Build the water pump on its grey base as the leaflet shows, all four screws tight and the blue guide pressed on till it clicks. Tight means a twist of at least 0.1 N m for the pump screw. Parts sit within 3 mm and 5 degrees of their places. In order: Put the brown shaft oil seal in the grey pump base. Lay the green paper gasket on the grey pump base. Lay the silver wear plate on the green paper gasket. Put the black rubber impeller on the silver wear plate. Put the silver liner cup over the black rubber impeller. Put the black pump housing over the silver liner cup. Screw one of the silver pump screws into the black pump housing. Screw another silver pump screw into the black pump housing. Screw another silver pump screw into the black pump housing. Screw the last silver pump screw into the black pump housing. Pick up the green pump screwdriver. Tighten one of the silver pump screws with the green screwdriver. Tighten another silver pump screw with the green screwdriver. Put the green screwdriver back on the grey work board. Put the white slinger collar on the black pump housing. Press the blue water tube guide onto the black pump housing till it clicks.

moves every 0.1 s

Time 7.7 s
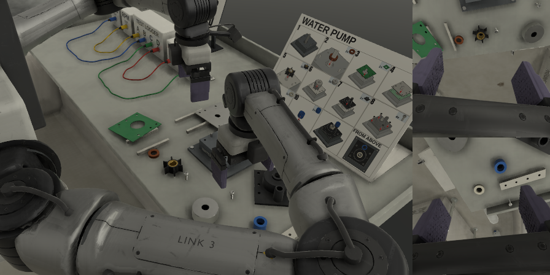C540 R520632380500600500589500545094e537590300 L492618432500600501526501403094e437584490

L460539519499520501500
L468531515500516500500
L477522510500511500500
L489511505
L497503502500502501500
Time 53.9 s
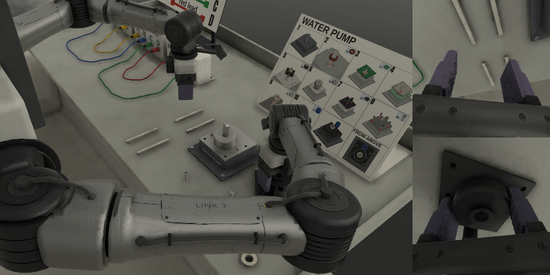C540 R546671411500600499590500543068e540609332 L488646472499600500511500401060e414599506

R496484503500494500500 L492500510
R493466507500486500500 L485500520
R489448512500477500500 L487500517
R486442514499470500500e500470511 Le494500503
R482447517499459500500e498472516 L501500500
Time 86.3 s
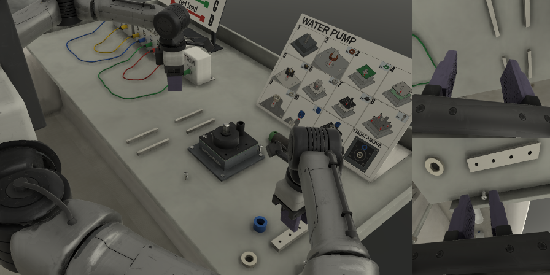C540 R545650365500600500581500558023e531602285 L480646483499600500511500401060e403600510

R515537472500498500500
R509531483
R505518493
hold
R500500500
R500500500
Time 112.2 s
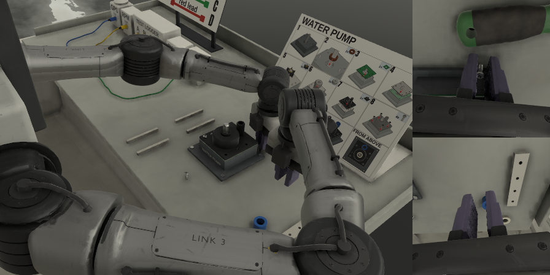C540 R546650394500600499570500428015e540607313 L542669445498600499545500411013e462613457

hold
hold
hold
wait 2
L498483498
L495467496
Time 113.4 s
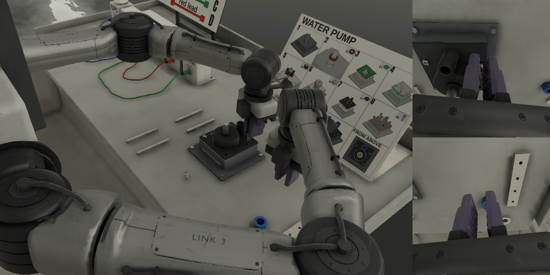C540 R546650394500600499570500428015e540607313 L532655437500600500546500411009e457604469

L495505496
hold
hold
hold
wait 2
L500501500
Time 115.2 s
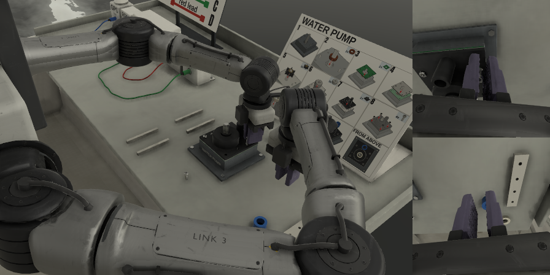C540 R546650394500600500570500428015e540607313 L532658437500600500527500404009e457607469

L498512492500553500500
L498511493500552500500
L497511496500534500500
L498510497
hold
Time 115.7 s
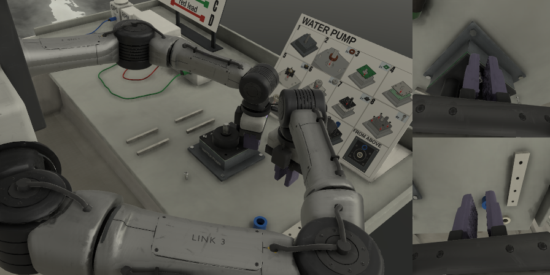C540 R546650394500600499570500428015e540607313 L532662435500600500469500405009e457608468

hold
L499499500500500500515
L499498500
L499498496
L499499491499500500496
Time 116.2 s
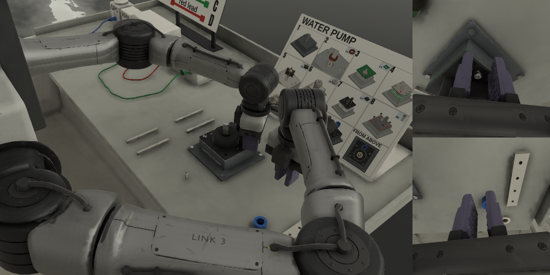C540 R546650394500600499570500428015e540607313 L532661434500600500469500405024e457608468

L501500490
L502501494500500500500
L504500506
L504500518
L499500518
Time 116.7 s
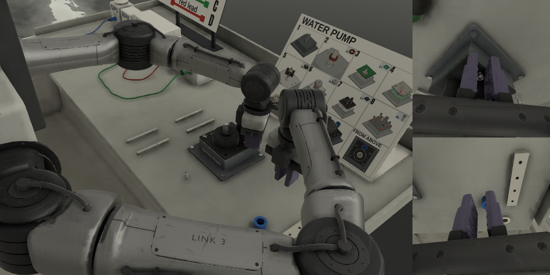C540 R546650393500600499570500428015e540607313 L533661435500600499469499405013e458608467

R500500501 L495500515
L492500515e493496512
L492500513
L493501500
L495501487
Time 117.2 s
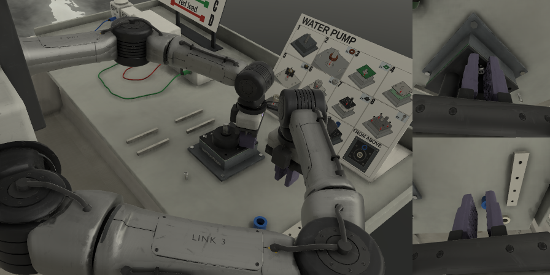C540 R546650394500600500570500428015e540607313 L529661435500600499470499405012e456608471

L500501485
L504501485
L507501485
L509500488
L507500500
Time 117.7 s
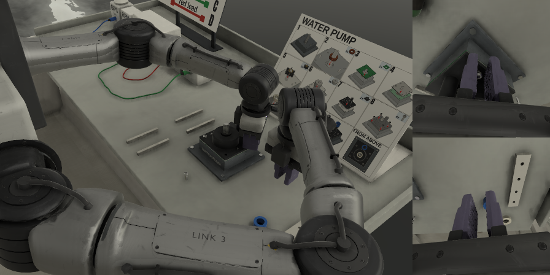C540 R546650395500600500570500428015e540607313 L532661434500600502469502405013e458608467

L505499513
L500499516
L495499515
L493499515
L492499512
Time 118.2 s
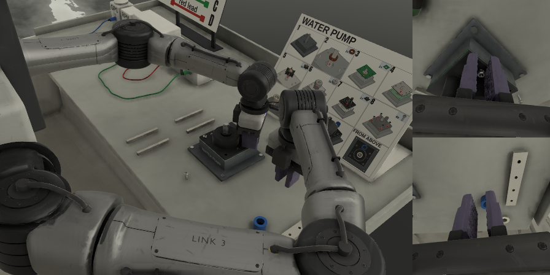C540 R546650393500600499570500428015e540607312 L531661436500600498469498405014e456609470

L493500500
L495501487e502497497
L500501484
L505501485
L507501485
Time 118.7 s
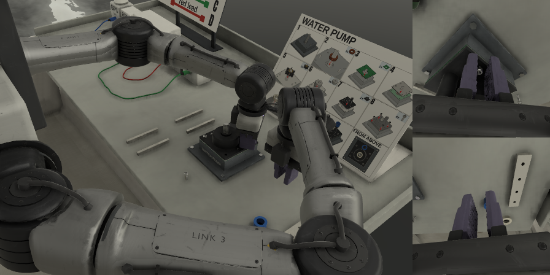C540 R546650395500600500570500428015e540607313 L530661435500600502470502405014e456608469

L508501488
L507500500
L505499513
L500499516
L495499515
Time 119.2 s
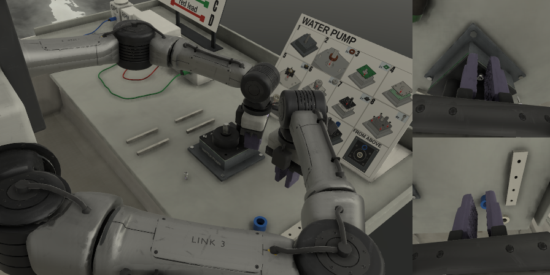C540 R546650393500600499570500428015e540607312 L532661435500600499468499405014e458608468

L493499515
L492500512
L493500500
L495501487
L500501484
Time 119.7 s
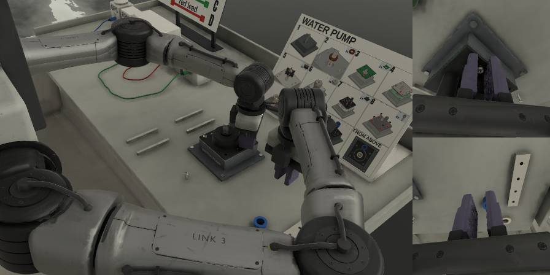C540 R546650395500600500570500428015e540607313 L529661435500600501470501405014e456609470

L504501485
L507501485
L508501488
L507500500
L505499512e498498503
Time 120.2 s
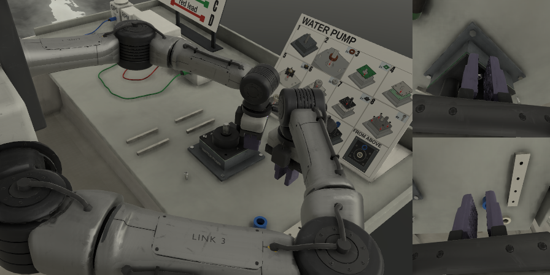C540 R546650394500600500570500428015e540607313 L532661434500600501469501405012e458609467

L500499516e494496509
L496499515
L493499515
L492499515
L495499514
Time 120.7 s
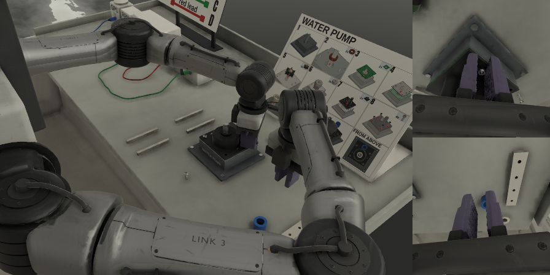C540 R546650393500600499570500428015e540607312 L530661436500600498469498405014e456608470

hold
hold
hold
hold
L499500498
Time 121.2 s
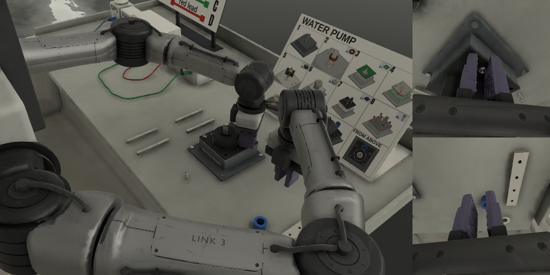C540 R546650393500600499570500428015e540607313 L529661436500600498469498405013e455608471

L498501486
L501501483
L505501484
L507501485
L508500487
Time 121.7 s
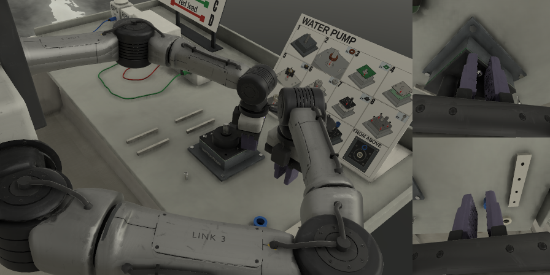C540 R546650395500600500570500428015e540607313 L531661435500600502470502405014e457608468

L507500500
L505499513
L500499516
L496499516
L493499515
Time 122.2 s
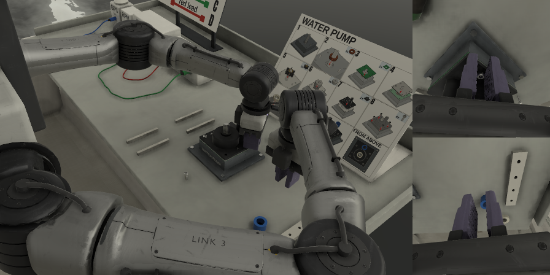C540 R546650393500600499570500428015e540607312 L532661435500600498469498405014e457609468

L492499513
L493500500
L495500487e502496497
L500501483
L504501484
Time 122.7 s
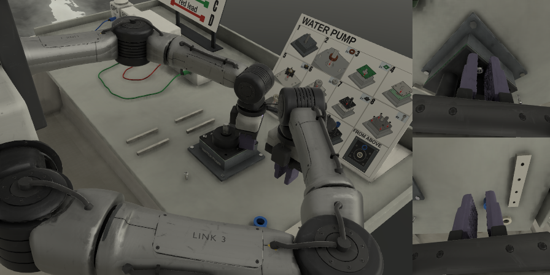C540 R546650395500600500570500429015e540607313 L529661435500600502470501405014e456608470

L507500485
L508500487
L508500500
L505499513
L500499516
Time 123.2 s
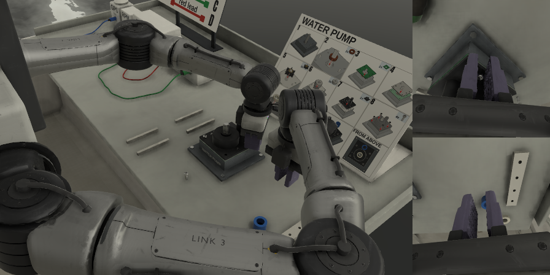C540 R546650393500600499570500428015e540607313 L533661435499600499468499405013e458608467

L495499516
L493499516
L492499513
L493500500
L495500487
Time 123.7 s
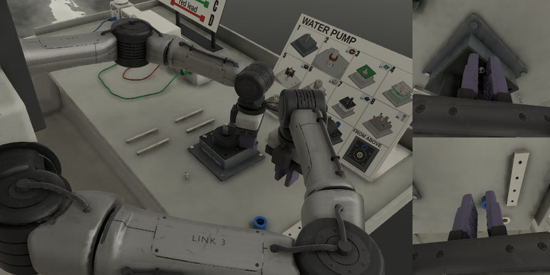C540 R546650394500600500570500428015e540607313 L529661436500600499470499405011e455609471

L500501483
L505501484
L507501484
L508500487
L507500500
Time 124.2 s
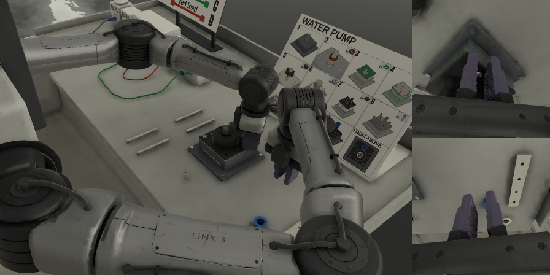C540 R546650395500600500570500428015e540607313 L532661434500600502469502405013e458609467

L505499513e498497504
L499500517
L495499516
L493499515
L492499513
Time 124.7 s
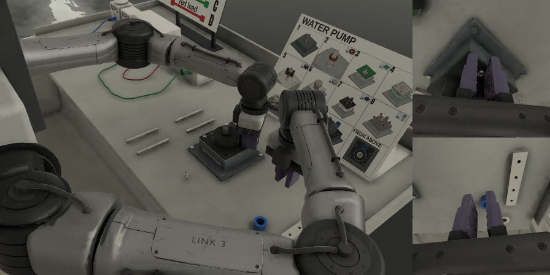C540 R546650393500600499570500428015e540607312 L530661436500600498469498405014e456608470

L493500500
L495501487
L500501483
L504501484
L507500484
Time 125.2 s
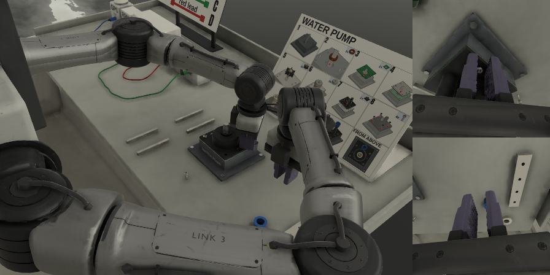C540 R545650395500600500570500429015e540607313 L530661435500600502470502405014e456608469

L509500487
L508500500
L505500513
L500500517
L496500515
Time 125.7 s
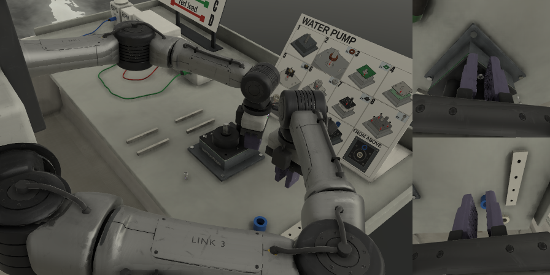C540 R546650393500600499570500428015e540607312 L532661435500600499469498405014e458609468

L492500515
L491500516
hold
hold
hold
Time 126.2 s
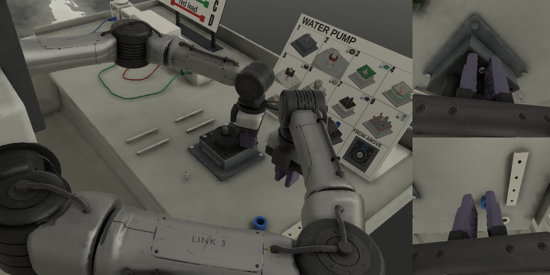C540 R546650393500600499570500428015e540607313 L530661436500600497469498405014e455609471

L498500498e500495499
L497501486
L500501483
L504501485
L507501485
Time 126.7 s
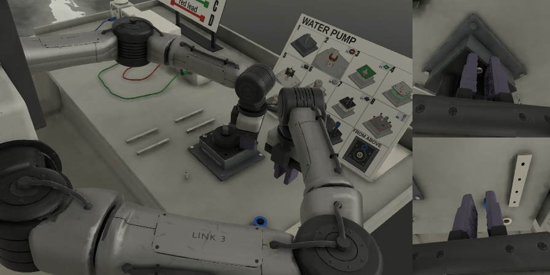C540 R546650395500600500570500429015e540607313 L530661435500600502470502405014e456608469

L508501487
L507500500
L504500513
L499500517
L495500516
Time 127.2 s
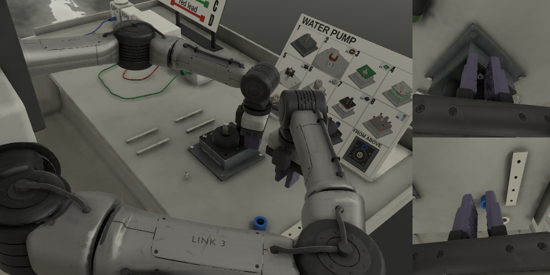C540 R546650393500600499570500428015e540607312 L533661435500600499468499405013e458608468

L493500515
L492500514
L494500507
L498500500502500500504
L504500497
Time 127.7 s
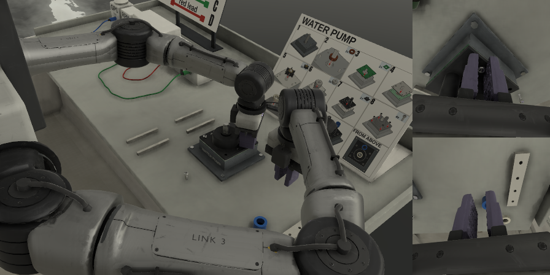C540 R546650394500600500570500428015e540607313 L529661436500600499469499405011e455609471

L508500497502500500503
hold
L504500499
hold
hold
hold
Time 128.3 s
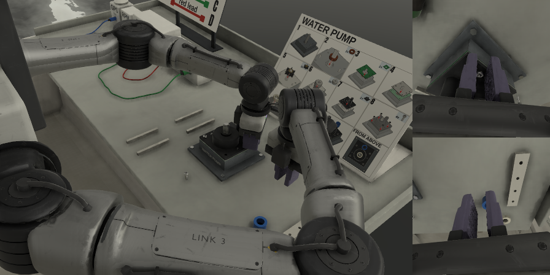C540 R546650394500600499570500428015e540607313 L532661435500600500469500405015e457609468

hold
L499500500500500500485
hold
hold
hold
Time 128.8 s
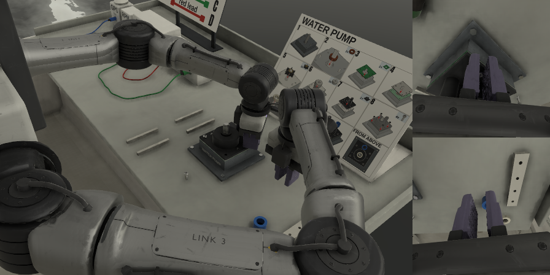C540 R546650394500600499570500428015e540607313 L532661435500600500469500405009e457609468

L500500500499504500500
L499500498500521500500e500498500
L498500497500541500500
L497500496500552500500e500497501
L496500497500550500500e498497503
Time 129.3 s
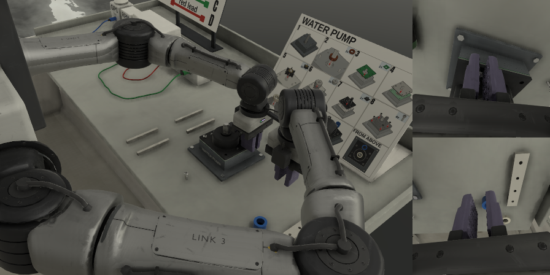C540 R546650394500600499570500428015e540607313 L531661433500600500423500436009e457608468

L497500499500533500500
hold
L501500501500503500500
L501500501
hold
L500500500
